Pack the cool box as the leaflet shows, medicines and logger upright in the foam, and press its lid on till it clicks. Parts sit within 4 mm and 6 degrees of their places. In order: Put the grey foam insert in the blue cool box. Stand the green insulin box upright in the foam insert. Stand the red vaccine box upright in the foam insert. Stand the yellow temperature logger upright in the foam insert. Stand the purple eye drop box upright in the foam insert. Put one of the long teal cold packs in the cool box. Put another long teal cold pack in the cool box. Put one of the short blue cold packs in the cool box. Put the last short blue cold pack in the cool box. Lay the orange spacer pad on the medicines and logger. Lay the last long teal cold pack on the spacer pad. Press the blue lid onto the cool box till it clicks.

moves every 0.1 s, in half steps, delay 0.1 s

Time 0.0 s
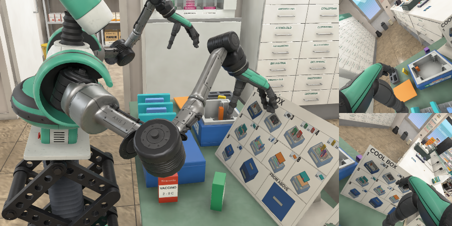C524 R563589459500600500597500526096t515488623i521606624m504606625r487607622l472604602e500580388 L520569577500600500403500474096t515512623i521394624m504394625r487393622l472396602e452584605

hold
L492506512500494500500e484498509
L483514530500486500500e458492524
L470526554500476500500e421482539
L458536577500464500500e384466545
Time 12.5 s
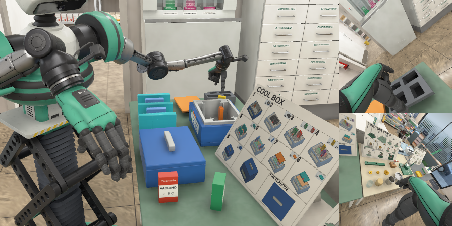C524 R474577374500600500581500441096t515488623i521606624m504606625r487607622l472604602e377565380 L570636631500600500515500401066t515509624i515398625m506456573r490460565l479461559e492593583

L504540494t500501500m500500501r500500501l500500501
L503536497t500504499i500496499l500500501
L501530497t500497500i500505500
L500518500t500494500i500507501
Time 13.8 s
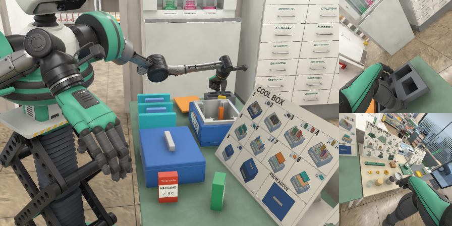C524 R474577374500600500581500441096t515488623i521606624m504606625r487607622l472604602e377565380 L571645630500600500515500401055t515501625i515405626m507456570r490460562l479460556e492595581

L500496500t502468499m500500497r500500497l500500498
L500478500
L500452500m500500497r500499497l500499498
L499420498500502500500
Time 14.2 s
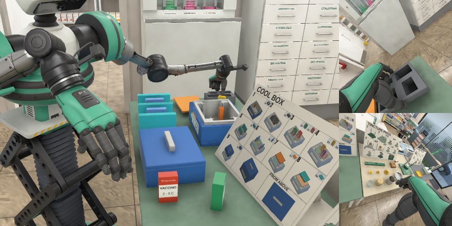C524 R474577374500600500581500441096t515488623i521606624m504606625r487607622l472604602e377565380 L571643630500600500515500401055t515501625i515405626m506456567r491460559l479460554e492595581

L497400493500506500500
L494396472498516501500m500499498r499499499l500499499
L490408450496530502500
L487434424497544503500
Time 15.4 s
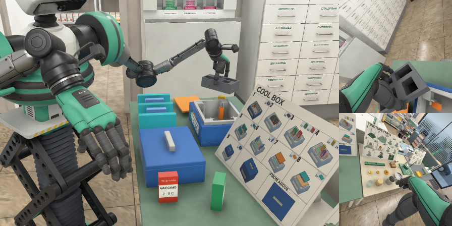C524 R474577374500600500581500441096t515488623i521606624m504606625r487607622l472604602e377565380 L563610587494600499436495423056t515501625i515405626m506455563r490457556l478458551e479603586

L484484393496560506500
L486484394498560505500
L487488396498558505500
L486506407498552505500
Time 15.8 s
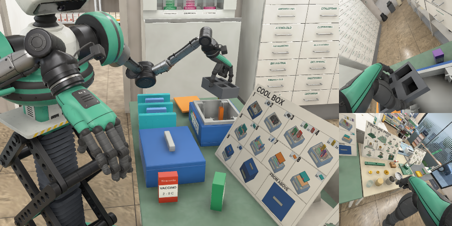C524 R474577374500600500581500441096t515488623i521606624m504606625r487607622l472604602e377565380 L559606562490599503408491462056t515501625i515405626m506455563r490457556l478458551e480603585

L488526426500542504500
L493538457499524503500
L498540481498510501500
L499530494
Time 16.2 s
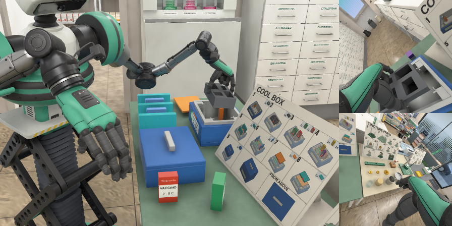C524 R474577374500600500581500441096t515488623i521606624m504606625r487607622l472604602e377565380 L557611550488599506402489485056t515501625i515405626m506455563r490457556l478458551e479605584

L499514498497502499500
hold
L500500500
hold
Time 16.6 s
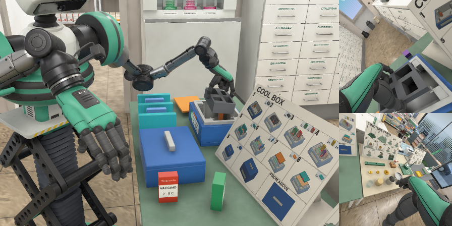C524 R474577374500600500581500441096t515488623i521606624m504606625r487607622l472604602e377565380 L557615549488599505401489487056t515501625i515405626m506455563r490457556l478458551e477607583

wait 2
L498504501
L496510502
L495512503
L496510502
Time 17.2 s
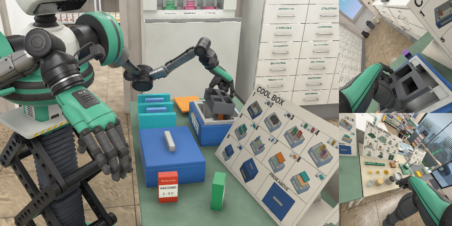C524 R474577374500600500581500441096t515488623i521606624m504606625r487607622l472604602e377565380 L557616549488599505401489487056t515501625i515405626m506455563r490457556l478458551e476607583

L499512503
L499516503
L501512502
L504506500502500499500
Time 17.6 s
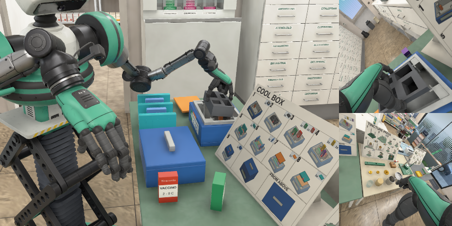C524 R474577374500600500581500441096t515488623i521606624m504606625r487607622l472604602e377565380 L556619550488599505401489487056t515501625i515405626m506455563r490457556l478458551e474608583

L500506500503500488500
L491508500503500477500
L489506496501500482500
L495502494
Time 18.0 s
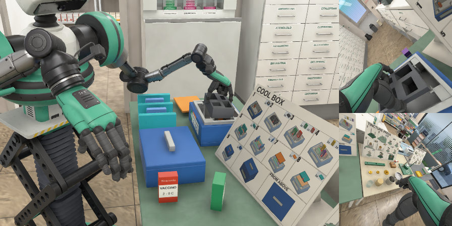C524 R474577374500600500581500441096t515488623i521606624m504606625r487607622l472604602e377565380 L557621550496600506401497487056t515501625i515405626m506455563r490457556l478458551e470610584

L499506498493500499500
L500510504488500499500
L499512507490500498500
L497514503
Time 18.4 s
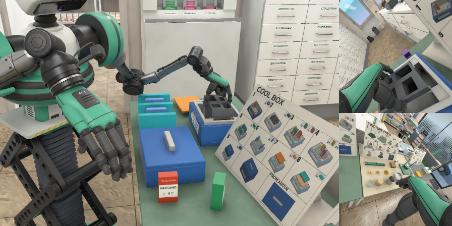C524 R474577374500600500581500441096t515488623i521606624m504606625r487607622l472604602e377565380 L556622549500600502401500487056t515501625i515405626m506455563r490457556l478458551e466612583

L498518501
L498520501
L500520500
L500518500e491498504
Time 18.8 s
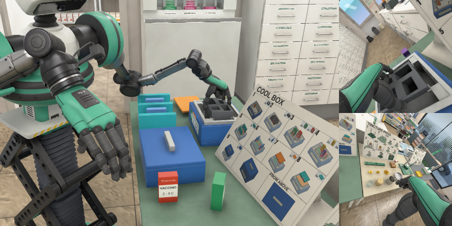C524 R474577374500600500581500441096t515488623i521606624m504606625r487607622l472604602e377565380 L556626550500600500401500487056t515501625i515405626m506455563r490457556l478458551e463613583

L500512500
hold
hold
hold
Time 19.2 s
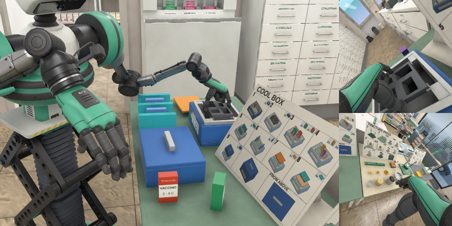C524 R474577374500600500581500441096t515488623i521606624m504606625r487607622l472604602e377565380 L556628550500600500401500487056t515501625i515405626m506455563r490457556l478458551e462613584

L500518500
L498538501
L498548501
L500544500
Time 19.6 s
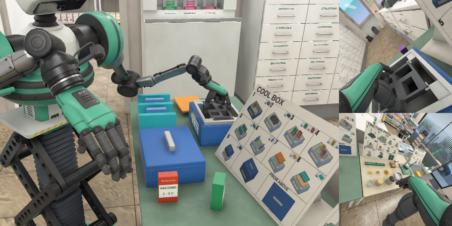C524 R474577374500600500581500441096t515488623i521606624m504606625r487607622l472604602e377565380 L556632550500600500401500487056t515501625i515405626m506455563r490457556l478458551e460614583

L501530502
L500516500t501476500i502525500
L500508500t500492501i500508501
L500504500t500501500i500499500
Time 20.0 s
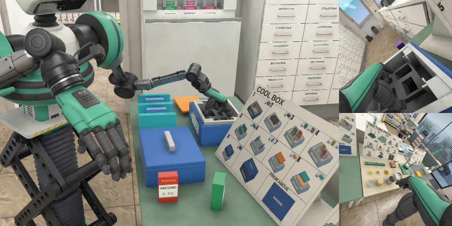C524 R474577374500600500581500441096t515488623i521606624m504606625r487607622l472604602e377565380 L556639550500600500401500487056t515501625i515405626m506455563r490457556l478458551e458615583

Lt500501500
Lt500501500i500498500
L500496500t500501500i500498500
L500490500t500505500i500495500m500500502r500501501l500501501
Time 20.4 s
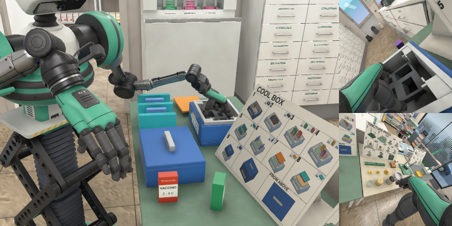C524 R474577374500600500581500441096t515488623i521606624m504606625r487607622l472604602e377565380 L556640550500600500401500487060t515504624i515402625m506455563r490457556l478458551e458615582

L500470500m500501506r500500503l500502504
L498446501r500501504l500501503
L500416500t500501500i500499500m500500506r500502507l501502503
L500392500i500499500m500500505l501501504
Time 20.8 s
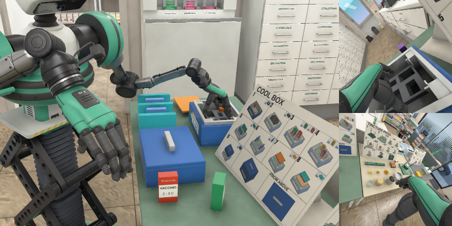C524 R474577374500600500581500441096t515488623i521606624m504606625r487607622l472604602e377565380 L556632550501600500401501487067t515509624i515398625m506456569r490458560l478460555e460614583

L500382500m500500504r500501505
L499380498m500500503r500500502l500499503e567464511
L499380494r500500501l500500502
L497390479499502503500t500497501i500503501
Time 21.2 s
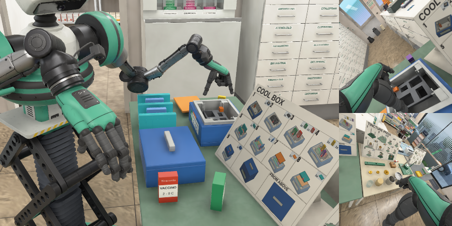C524 R474577374500600500581500441096t515488623i521606624m504606625r487607622l472604602e377565380 L556604549501600500401501487067t515509624i515397625m506456574r490460565l479461559e475607585

L494428443498506501500t500491501i500508501e561452503
L490472406500510500500t500488500i500512500e548438522
L487498385500512500500t500491499i500510499e545432521
L484508380498512501500t500492499i500509499e552426511
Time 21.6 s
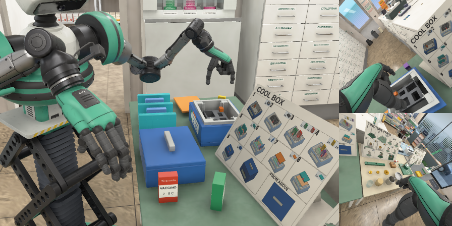C524 R474577374500600500581500441096t515488623i521606624m504606625r487607622l472604602e377565380 L554595533500600501400500493049t515497625i515410625m506456574r490460566l479461560e487594587

L484510380498512501500t500490500i500506500
L484514380498512501500t500494500i500506500
L485512377497512499500t500496500i500506500
L484512375496514500500t500497500
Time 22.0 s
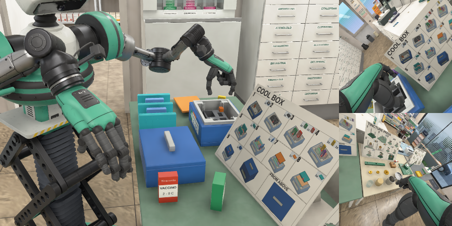C524 R474577374500600500581500441096t515488623i521606624m504606625r487607622l472604602e377565380 L550597508500600501400500501037t515489624i515418625m506456574r490460566l479461560e499588579

L484512375496514502500t500497500i500504500
L483510378498514501500t501487499i501512499m500500498r500500498l500499498
L483510378499512498500t500501500i500501500m499500500r500500501l501500500
L485510377497512499500t500502500i499496500m500500501r500500501l500500501
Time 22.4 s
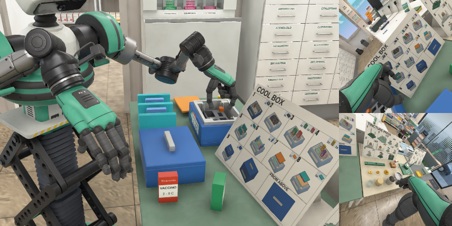C524 R474577374500600500581500441096t515488623i521606624m504606625r487607622l472604602e377565380 L547599486499600501400499509024t515481624i516427625m506456573r490460565l479461559e504592563

L484510375497512499500i499494501m500500501l500500501
L482510376497512499500
L482510376499512498500
L483512378497512499500
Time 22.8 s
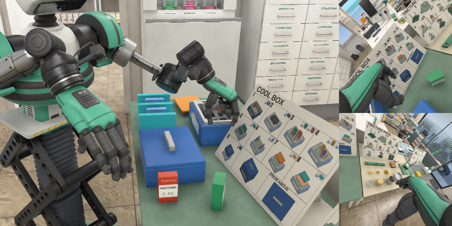C524 R474577374500600500581500441096t515488623i521606624m504606625r487607622l472604602e377565380 L544601460499600500402499517032t515486624i515421626m506456574r490460566l479461560e507593541

L484516380497512499500
L486528388497512499500
L490556425
L495580465497504499500e485522496
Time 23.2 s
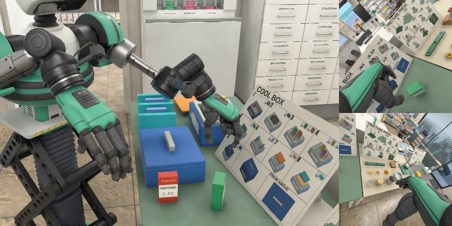C524 R474577374500600500581500441096t515488623i521606624m504606625r487607622l472604602e377565380 L541606436500600500403500525032t515486624i515421626m506456574r490460566l479461560e505591521

L498578492
L501556502
L501530502
L500512500
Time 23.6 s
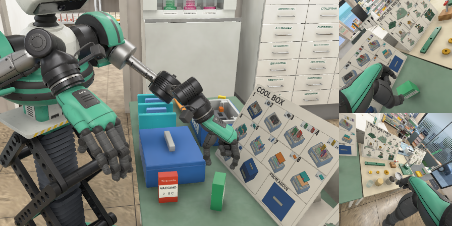C524 R474577374500600500581500441096t515488623i521606624m504606625r487607622l472604602e377565380 L541620434500600500403500526032t515486624i515421626m506456574r490460566l479461560e502595521

L500502500
hold
L501500502
hold
hold
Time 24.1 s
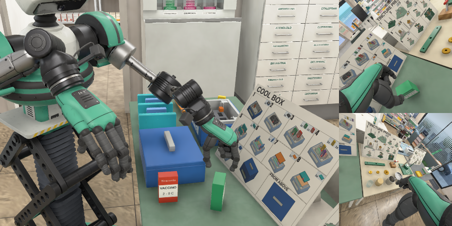C524 R474577374500600500581500441096t515488623i521606624m504606625r487607622l472604602e377565380 L541621434500600499403500526032t515486624i515421626m506456574r490460566l479461560e502596522

hold
hold
hold
L498500501
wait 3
L498514501502500499500
L499528503
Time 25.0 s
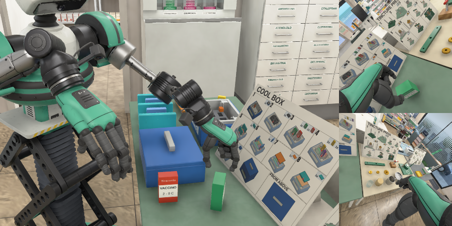C524 R474577374500600500581500441096t515488623i521606624m504606625r487607622l472604602e377565380 L541621434500600499403500526032t515486624i515421626m506456574r490460566l479461560e502596522

L498538501
L498538501
L498534501
L498530501t500497500i500503500
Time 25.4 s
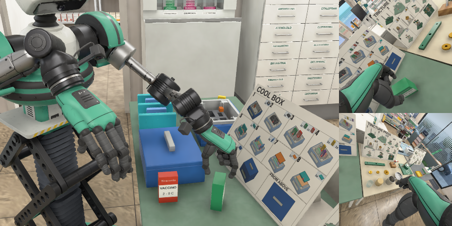C524 R474577374500600500581500441096t515488623i521606624m504606625r487607622l472604602e377565380 L541628434500600500403500526032t515486624i515421626m506456574r490460566l479461560e500598523

L500518500t500494500i500505500
L500508500i500506500
Lt500496500i500506500
Lt500496500i500506500
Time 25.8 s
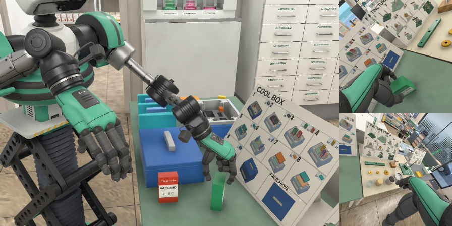C524 R474577374500600500581500441096t515488623i521606624m504606625r487607622l472604602e377565380 L541632434500600500403500526024t515480624i515426626m506456574r490460566l479461560e499600523

Li500506500
Lt500496500i500507500
Lt500496500i500507500
Lt500499500i500503499
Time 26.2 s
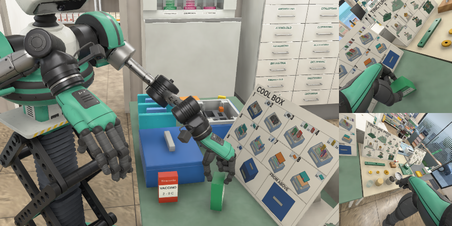C524 R474577374500600500581500441096t515488623i521606624m504606625r487607622l472604602e377565380 L541632434500600500403500526018t515477624i515432626m506456574r490460566l479461560e499600523

Lt501489497i502513496m500500499r500500499l500500499
Lt502477493i504523491m500500497r500500497l500500497
L501498502t503469489i505528488l501500497
L508488512t503471490m500500497r500500497
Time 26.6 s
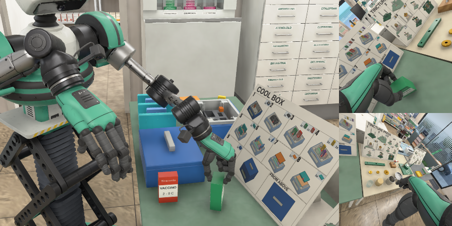C524 R474577374500600500581500441096t515488623i521606624m504606625r487607622l472604602e377565380 L541632434500600500403500526016t515476624i515435625m506456573r490460565l479461558e499600523

L518476525t502471490i505528488m500500497r500500497l501499498
L534470546m500500497r500500497l500500498
L546470560m500500497r500500497l500500498
L541476556m500500497r500500497l500500498e520488548
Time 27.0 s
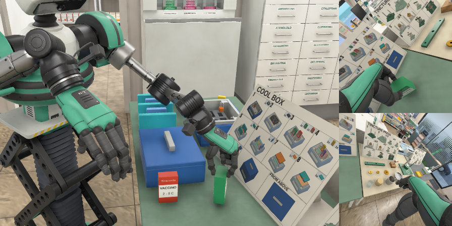C524 R474577374500600500581500441096t515488623i521606624m504606625r487607622l472604602e377565380 L544629439500600500403500526015t515475624i515435625m506456569r490460561l479460555e501599527

L530482541
L515490522m500500497r500499498l500499498
hold
hold
